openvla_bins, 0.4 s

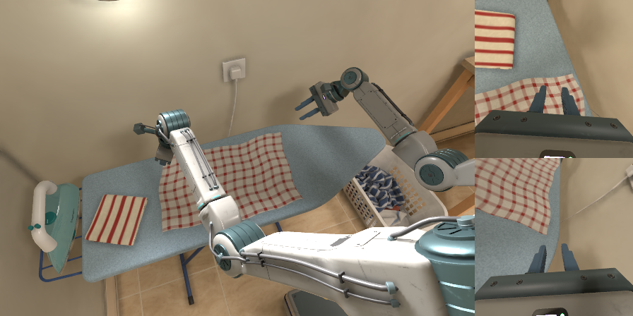R 233 -166 1014, -68 40 62, -39 -91 15, 28. L -238 -2 907, -33 42 84, 15 -86 49, 28. Camera 1714, -2 -57 -82

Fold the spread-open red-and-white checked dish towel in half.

90 144 130 72 129 135 66 117 111 155 116 106 89 66
